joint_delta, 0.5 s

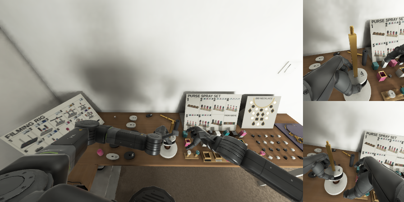R joints 38 53 -61 129 32 -60 80, 390 -98 972, -1 46 -89, 100 2 0, 56, tips 15 -2 125, 15 95 125, 6 43 74, -10 40 66, -21 39 60. L joints 50 30 -88 117 5 -79 126, 410 2 913, 21 -48 -85, -92 -40 0, 32, tips 16 -14 124, 15 -77 125, 6 -45 63, -10 -43 56, -22 -42 51. Torso joints 394. Base. Head 15 42. Camera 72 21 1494, 72 20 -66, 26 -97 0

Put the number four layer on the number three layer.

R500500500499500500500501t500500500i500500500m500500500r500500500l501500499 L478495487471467522516485t500479496i503522495m500500500r500501501l500500500 B500500500 E501500
